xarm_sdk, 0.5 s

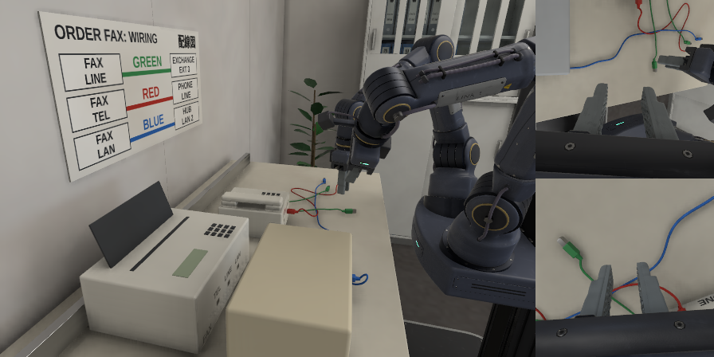R 400 35 116, 0 0 -100, 30 95 0, 24. L 379 282 256, 21 -60 -77, -1 -79 61, 34. Base. Camera 373 1021 492, 24 -91 -34, -97 -26 2
right.set_servo_cartesian([399.9, 34.9, 115.8, 180.0, -0.2, 162.7])
right.set_gripper_position(185)
left.set_servo_cartesian([379.4, 281.9, 255.5, 141.6, -9.6, 7.2])
left.set_gripper_position(261)
base.move(0.0, 0.0, 0.0)

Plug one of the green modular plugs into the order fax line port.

right.set_servo_cartesian([376.8, -29.2, 65.5, 180.1, -0.2, 184.8])
right.set_gripper_position(209)
left.set_servo_cartesian([389.0, 265.7, 281.9, 134.8, -5.8, 6.6])
base.move(-0.1, 0.0, 0.0)
